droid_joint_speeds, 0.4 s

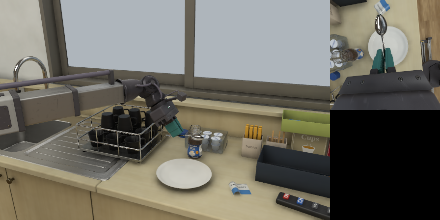R joints 32 129 129 -31 -72 -118, 605 -460 175, 0 -59 -81, -100 -1 0, 7. Torso joints 664. Camera -232 -790 565, 86 38 -33, 40 -92 -2

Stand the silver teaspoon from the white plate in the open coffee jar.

[0.01, 0.002, 0.002, 0.05, -0.02, -0.02, 1.00, 0.073]
